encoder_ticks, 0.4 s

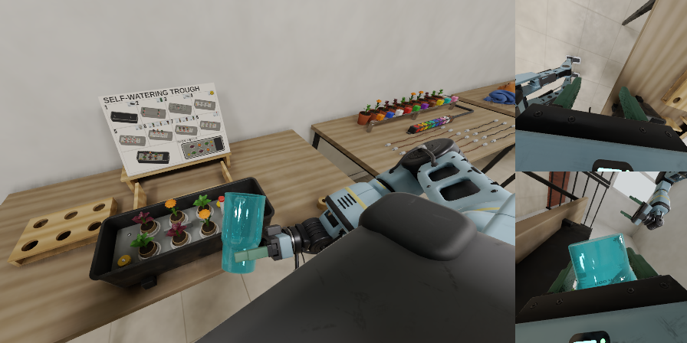R joints 87 63 -126 122 -125 -39 45, 336 -116 964, 31 95 4, -61 17 77, 85. L joints 115 79 -91 133 -83 95 -37, 326 342 1063, 0 0 -100, 100 -2 0, 69. Torso joints 484. Base. Head -32 41. Camera 128 -44 1415, 64 -39 -66, -52 -85 0
3038,2762,615,3430,626,1610,2565,85,3353,2946,1015,3563,1102,3129,1632,69,484,0,0,2048,1689,2518

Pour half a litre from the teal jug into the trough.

3038,2763,616,3432,625,1610,2562,75,3353,2947,1015,3563,1102,3129,1632,69,485,0,0,2048,1689,2518
